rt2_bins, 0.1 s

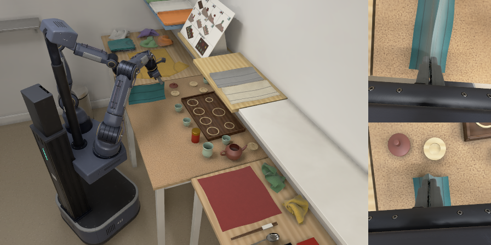R 605 -33 908, 37 -19 -91, -47 -88 0, 2. L 429 70 908, 37 -19 -91, -46 -89 0, 2. Base. Camera -546 -1242 1993, 57 49 -65, 67 -74 3

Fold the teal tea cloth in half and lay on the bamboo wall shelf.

0 128 128 134 128 128 128 255 129 127 135 128 128 128 255 128 128 128
